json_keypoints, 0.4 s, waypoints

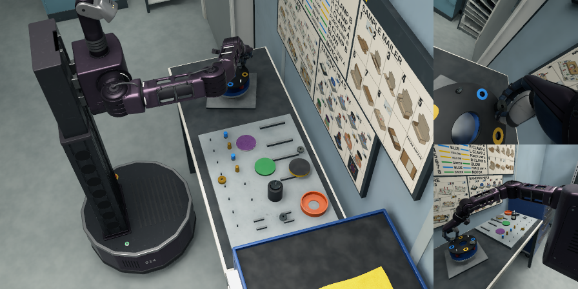R 568 106 123, 6 -1 -100, 58 82 2, 19, tips 13 21 104, 20 53 106, 5 53 106, -8 35 50, -18 34 45. Base. Camera 129 -1400 1577, 12 61 -78, 96 -28 -7
{"arm": {"points": [561.1, 107.3, 243.0, 556.4, 89.5, 122.8, 579.1, 121.7, 123.6], "thumb": [13.0, 21.0, 104.3], "index": [19.9, 53.4, 105.8], "middle": [5.0, 52.6, 106.0], "ring": [-8.3, 35.4, 49.8], "little": [-17.7, 33.9, 45.3]}, "base": [0.0, 0.0, 0.000]}

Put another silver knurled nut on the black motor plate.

{"arm": {"points": [563.7, 106.2, 241.3, 559.9, 95.8, 121.2, 574.6, 114.4, 121.5], "thumb": [12.0, 31.1, 102.3], "index": [18.9, 48.4, 104.8], "middle": [5.0, 47.5, 104.0], "ring": [-8.3, 35.5, 49.8], "little": [-18.1, 34.1, 45.0]}}
